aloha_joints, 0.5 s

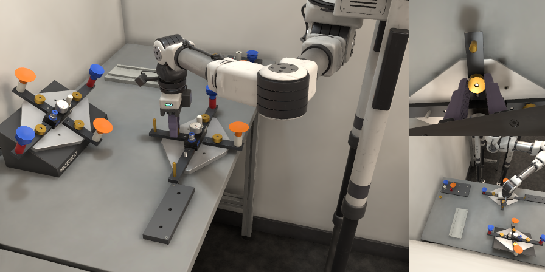R joints -86 96 94 127 -93 -83 128, 595 148 900, 0 0 -100, 19 -98 0, 23. Torso joints 647. Base. Camera 214 1105 1573, 25 -79 -56, -96 -29 -1
[-1.497, 1.684, 1.640, 2.215, -1.621, -1.451, 2.240, 0.21, 0.647, 0.000, 0.000, 0.000]

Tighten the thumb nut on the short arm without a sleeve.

[-1.500, 1.657, 1.631, 2.211, -1.612, -1.471, 2.841, 0.35, 0.649, 0.000, 0.000, 0.000]
